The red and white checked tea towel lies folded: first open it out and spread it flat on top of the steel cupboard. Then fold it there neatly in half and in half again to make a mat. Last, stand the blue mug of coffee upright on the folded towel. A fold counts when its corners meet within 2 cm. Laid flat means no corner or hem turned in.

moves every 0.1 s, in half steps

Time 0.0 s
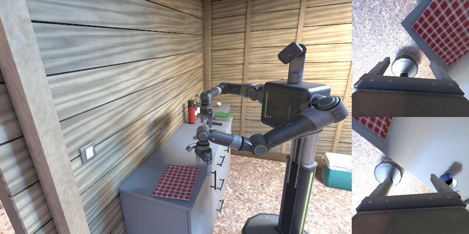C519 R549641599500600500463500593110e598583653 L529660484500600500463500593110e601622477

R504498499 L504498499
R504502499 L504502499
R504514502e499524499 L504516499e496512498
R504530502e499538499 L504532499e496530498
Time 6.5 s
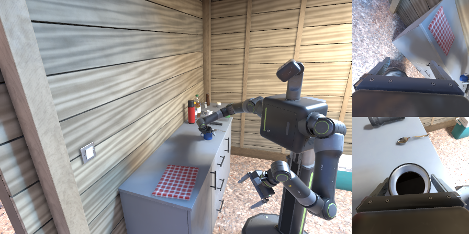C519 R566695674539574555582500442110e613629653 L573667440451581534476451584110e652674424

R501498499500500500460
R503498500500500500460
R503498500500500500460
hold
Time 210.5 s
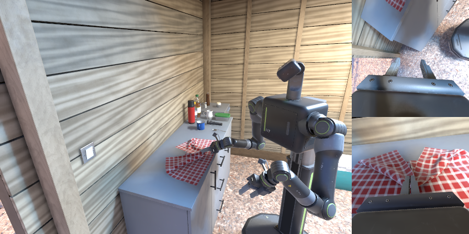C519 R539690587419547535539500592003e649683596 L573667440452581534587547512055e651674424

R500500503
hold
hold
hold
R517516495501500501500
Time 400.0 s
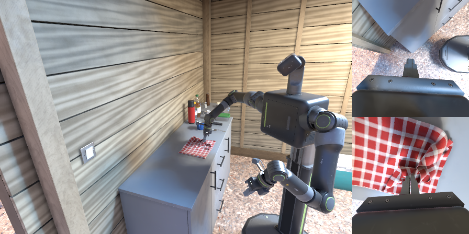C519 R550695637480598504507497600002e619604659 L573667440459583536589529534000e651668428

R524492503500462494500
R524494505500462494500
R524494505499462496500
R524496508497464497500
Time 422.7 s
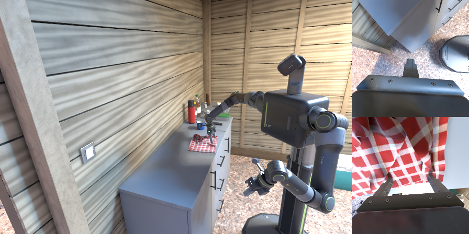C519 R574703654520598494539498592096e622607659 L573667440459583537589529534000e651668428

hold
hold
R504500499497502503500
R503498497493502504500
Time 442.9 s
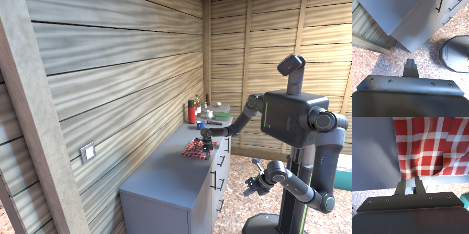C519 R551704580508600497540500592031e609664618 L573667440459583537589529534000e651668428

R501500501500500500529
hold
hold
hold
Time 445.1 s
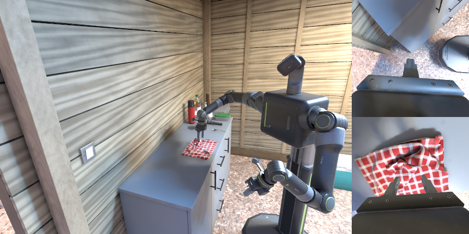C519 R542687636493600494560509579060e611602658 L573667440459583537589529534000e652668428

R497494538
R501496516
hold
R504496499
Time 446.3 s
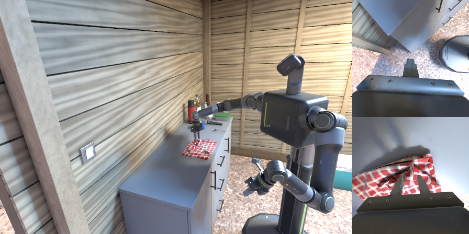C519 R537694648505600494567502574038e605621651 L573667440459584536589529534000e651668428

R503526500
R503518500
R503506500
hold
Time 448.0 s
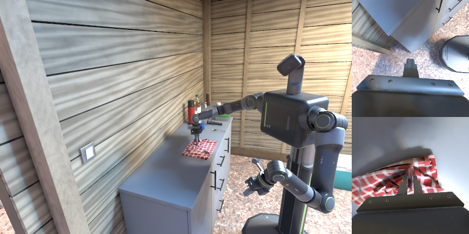C519 R537700648505600494567501574007e605626649 L573667440459583537589529534000e652668428

hold
hold
hold
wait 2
R507492505497480503500
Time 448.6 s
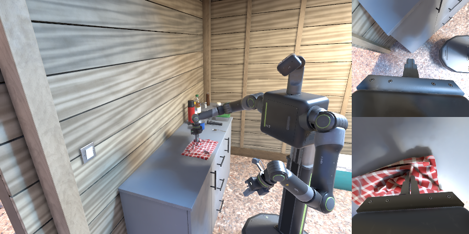C519 R537700648505600493566502575002e605626649 L573667440459583537589529534000e652668428

R509488510494458505500
R509486513493452507500
R508488512493452507500
R507488510493450507500
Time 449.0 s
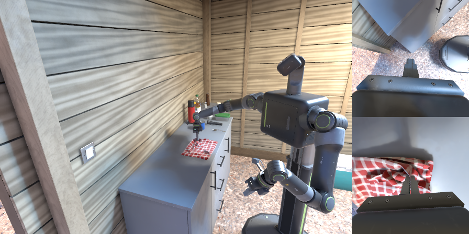C519 R538698651503599489533509594002e607621651 L573667440459583536589529534000e652668428

R507490510494450508500
R507492510494452508500
R505492512492452510500
R504494510492452510500
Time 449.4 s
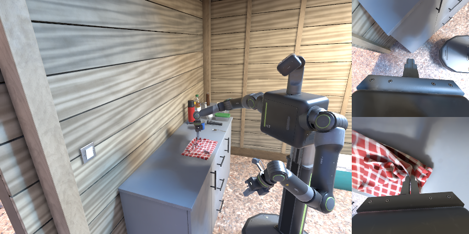C519 R539697653502599485501515599002e607619653 L573667440459583537589529534000e652668428

R504496510494450511500
R502496511494450511500
R502496511494452511500
R501498510495452512500
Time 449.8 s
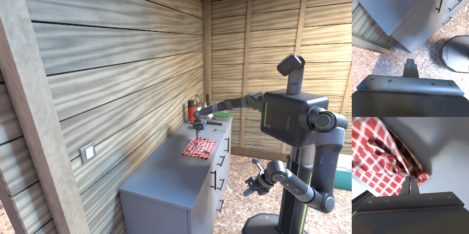C519 R539696656500598480458518589002e607618653 L573667440459583537589529534000e652668427

R501498510495452512500
R501498510495452512500
R499500511496452514500
R498502513496452514500
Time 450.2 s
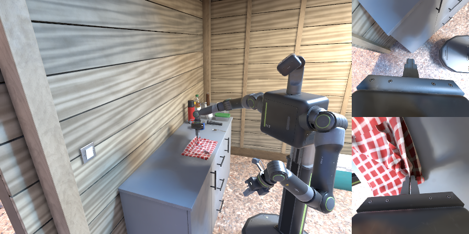C519 R538697659499597476431516570002e606619652 L573667440459583537589529534000e652668427

R498504513495452515500
R496504514495454515500
R496504514496458514500
R498502507500474508500
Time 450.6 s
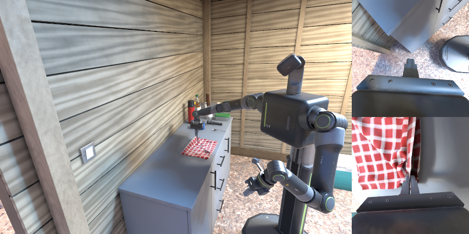C519 R537698662497596472409509540002e603622650 L573667440459583536589529534000e652668427

hold
hold
R504496499500500500500
hold
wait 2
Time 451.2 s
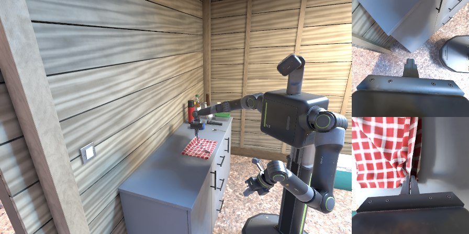C519 R537698662497596472408508538002e602622650 L573667440459583536589529534000e652668427

R500504503
R498508507
hold
R501500501
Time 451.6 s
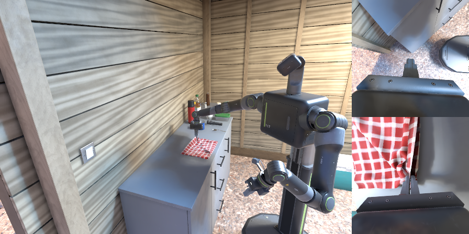C519 R536700663497596472408509538002e601624648 L573667440459583536589529534000e652668427

hold
hold
hold
R503498497499500501534
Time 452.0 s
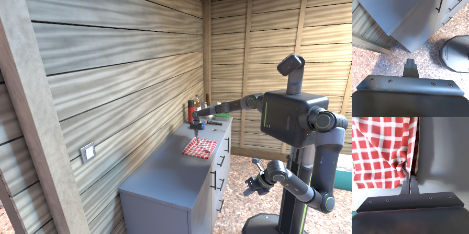C519 R536700663497596472408508538002e601624648 L573667440459583537589529534000e652668428

hold
hold
hold
hold
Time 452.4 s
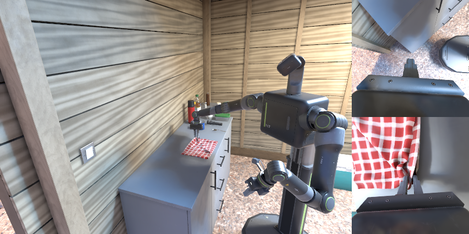C519 R536700663497596471408508538021e601624648 L573667440459583537589529534000e652668428

hold
hold
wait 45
R503496500
R494492505
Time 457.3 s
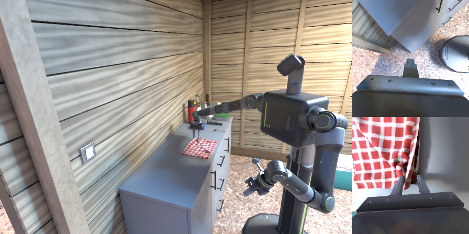C519 R536700664497596471408508538036e601624648 L573667440459583536589529534000e652668427

R482486510
R480474510
R483464505501502499500
R491456487503512497500
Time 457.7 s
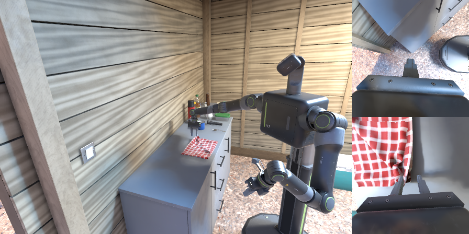C519 R531694665497596472409509540036e595623646 L573667440459584536589529534000e652668427

R501452462506524497500
R511464441509536498500
R514480426509548495500
R512486421507554496500
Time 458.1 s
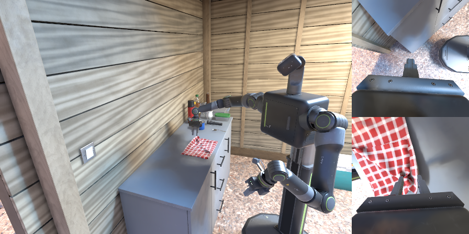C519 R532688654493598479422508562036e605613654 L573667440459583536589529534000e652668427

R510488424507556499500
R511488428506552497500
R511488431504546499500
R510488440503536500500
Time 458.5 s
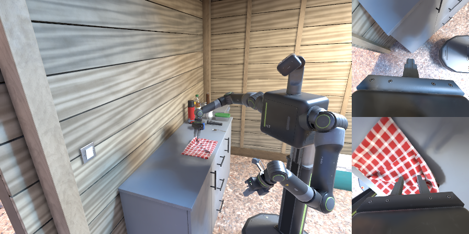C519 R534685636488599489455505589036e609607656 L573667440459583537589529534000e651668428

R511490452501524501500
R508494474501512501500
R503496492
hold
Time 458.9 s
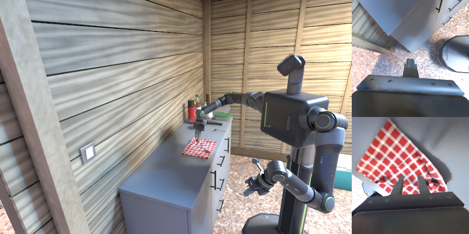C519 R535685632486599491462503593036e609606656 L573667440459583536589529534000e651668428

hold
R493506501496522490504
R481512503494546481500
R477514502494554478500
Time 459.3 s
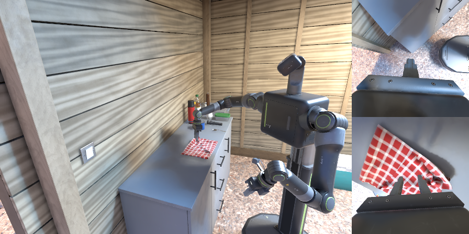C519 R532687632493599490485509598040e606614654 L573667440459583536589529534000e651668428

R482512500495554480500
R486512499498552480500
R487510501500552479500
R486508502500552479500
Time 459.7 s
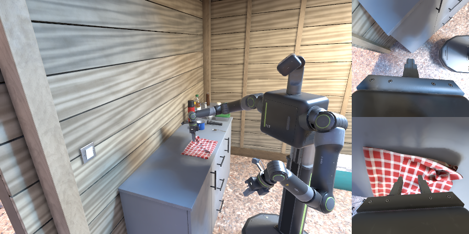C519 R528689633504599488522511597040e599625647 L573667440459583536589529534000e652668428

R483510502502552479500
R480514502505552479500
R480514502505548479500
R490506501503528489500
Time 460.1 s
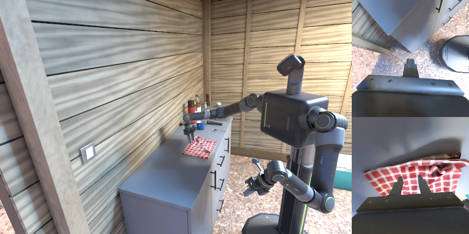C519 R523693633517598486561501579040e588632637 L573667440459584536589529534000e652668428

R499500499503508497500
hold
hold
R504514504499494499500
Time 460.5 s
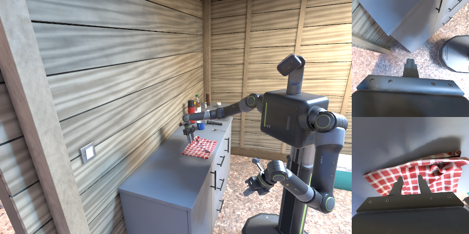C519 R523693633517598487561500579040e587633636 L573667440459583536589529534000e652668428

R504532507496490496500
R504536502495490494500
R503528500497494497500
R504522499499496499500
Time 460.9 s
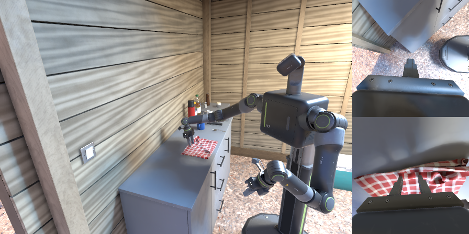C519 R523701634521597485556500583040e584636631 L573667440459584536589529534000e652668428

R506516500
R504508499
hold
hold
hold
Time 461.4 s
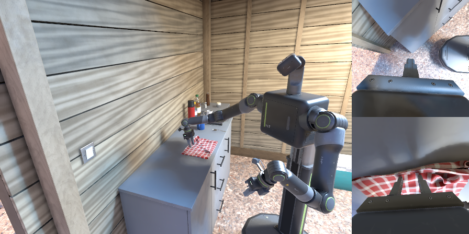C519 R523703634522596485556500583040e583637630 L573667440459583536589529534000e652668428

R501498499501500501490
R501498499501500501490
R503498500500500500490
hold
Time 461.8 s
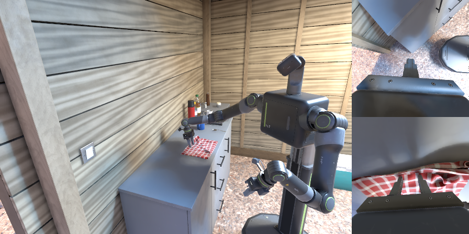C519 R523703634521597485556500583039e583637630 L573667440459583537589529534000e652668428

hold
R504498499500500500490
R504498499500500500490
R504498499500500500490
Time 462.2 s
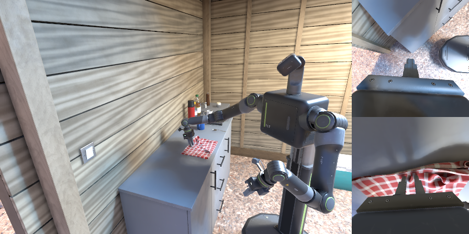C519 R523703634522597485556500583014e583637630 L573667440459583537589529534000e652668428

R501498499500500500490
R501498499500500500494
R503498497501500501495
hold
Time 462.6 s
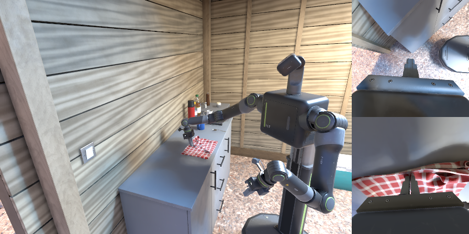C519 R523703634521597486556500583003e583637630 L573667440459583537589529534000e652668428

hold
hold
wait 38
R506484500
R508472500498496504500
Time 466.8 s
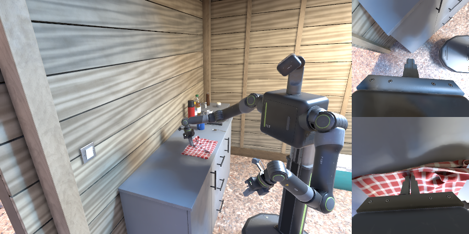C519 R523701634521597486555500583003e584636631 L573667440459583537589529534000e652668428

R518468502499484517500
R530470503500472530500
R535474503501468534500
R534476502501470528500
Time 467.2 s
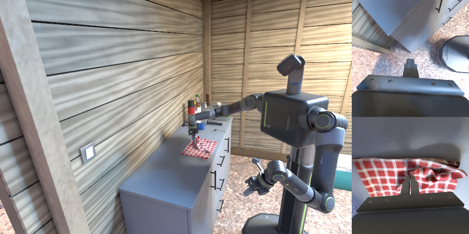C519 R529695635503599489536509593003e598630644 L573667440459583537589529534000e652668428

R520486498501482516500
R506494497
R500498497499500501500
hold
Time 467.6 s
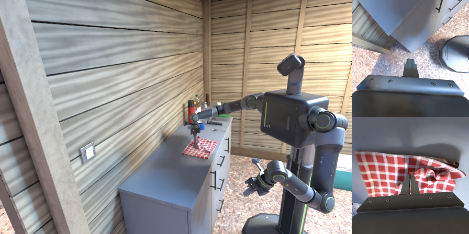C519 R530694635499599489531511594003e603625648 L573667440459584537589529535000e651668428

hold
hold
hold
hold
R504498499
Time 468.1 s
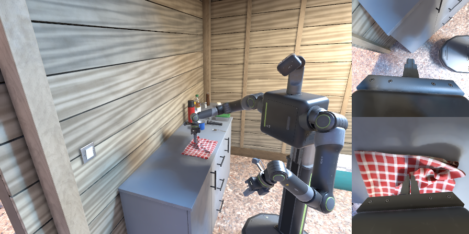C519 R531694635499599489531511594003e603625649 L573667440459583537589529534000e652668428

hold
R503498500500500500495
hold
hold
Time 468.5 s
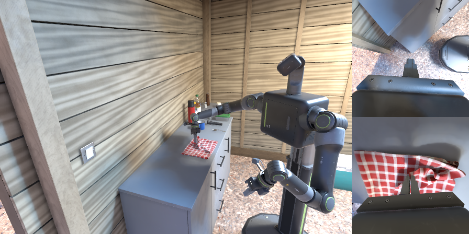C519 R531694635499599489531511594003e603625649 L573667440459583536589529534000e652668428

hold
R504496499
hold
hold
hold
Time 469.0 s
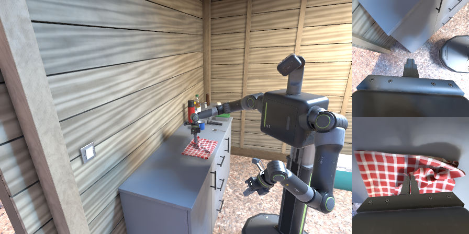C519 R531694635499599489531511594002e603625649 L573667440459583537589529534000e652668428

R520492501494486505500
R535488503488474511500
R545486505486466515500
R545486505485460516500
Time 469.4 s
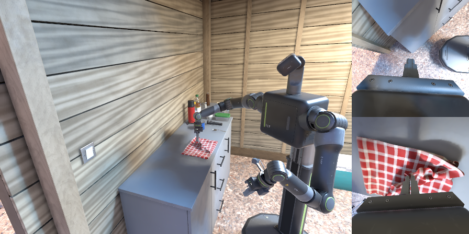C519 R537693636495598482514519597002e609616654 L573667440459583537589529534000e652668428

R539490505484460518500
R535494506483460520500
R535496506485460522500
R534498507486462523500
